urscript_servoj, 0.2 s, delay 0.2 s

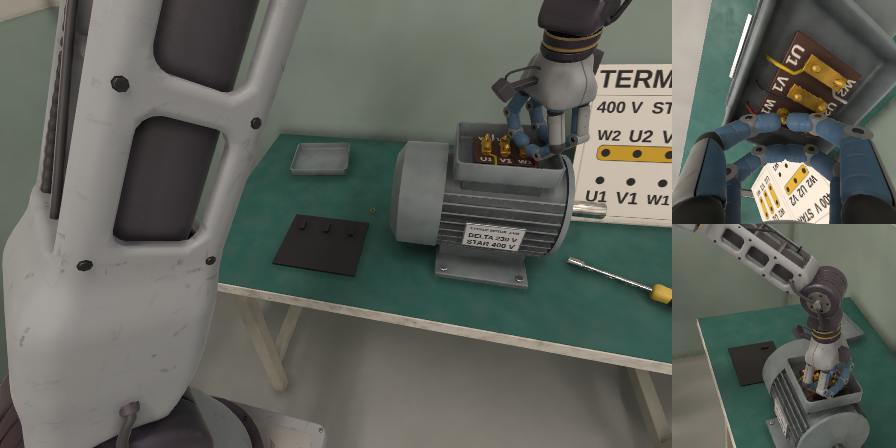R joints 37 27 89 2 54 -68, 815 -372 227, 15 -8 -99, 86 50 9, 4, tips 19 -10 131, 18 10 131, -18 6 129, -18 -4 129. Torso joints 305. Base. Camera 275 -214 535, 70 23 -68, 25 -96 -7
servoj([0.6464, 0.4753, 1.5522, 0.0286, 0.9493, -1.1815])
rq_move(246)
set_thumb([0.019, -0.010, 0.131])
set_index([0.018, 0.010, 0.131])
set_middle([-0.018, 0.006, 0.129])
set_ring([-0.018, -0.004, 0.129])
set_torso([0.305])
set_base([0.000, 0.000, 0.0000])

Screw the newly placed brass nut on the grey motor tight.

servoj([0.6578, 0.4641, 1.5758, 0.0546, 0.9212, -1.0866])
rq_move(255)
set_thumb([0.018, 0.003, 0.122])
set_index([0.018, -0.011, 0.116])
set_middle([-0.018, -0.010, 0.118])
set_ring([-0.018, 0.012, 0.117])
